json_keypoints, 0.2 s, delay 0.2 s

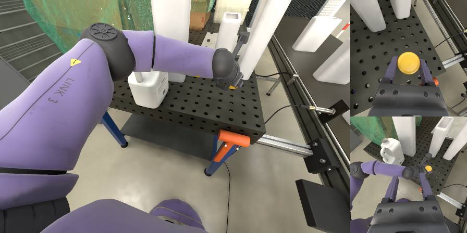R 349 -54 388, 69 53 -50, 61 -79 -1, 45. L 531 -56 133, 71 -36 -61, -45 -89 0, 46. Camera 127 22 377, 60 20 -77, 31 -95 0
{"right": {"points": [266.2, -117.9, 447.6, 328.7, -28.4, 388.0, 368.5, -80.5, 387.6]}, "left": {"points": [446.4, -13.6, 206.0, 516.3, -85.9, 132.6, 546.2, -26.6, 132.8]}}

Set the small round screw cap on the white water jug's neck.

{"right": {"points": [266.2, -117.5, 447.7, 328.8, -28.2, 388.0, 368.5, -80.2, 387.6]}, "left": {"points": [413.1, 33.5, 278.4, 505.9, -0.2, 204.6, 509.1, 56.6, 204.6]}}
